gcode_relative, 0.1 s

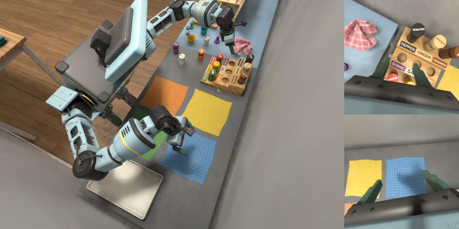R 618 -122 223, 48 13 -87, 26 -97 0, 110. L 584 549 172, 42 14 -90, 32 -95 0, 61. Base. Camera 692 -337 927, -25 37 -89, 87 49 -4

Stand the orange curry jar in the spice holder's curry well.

T2 G91 G1 X-17.1 Y-1.3 Z-1.8 A-0.1 B0.5 C-1.0 S61.5
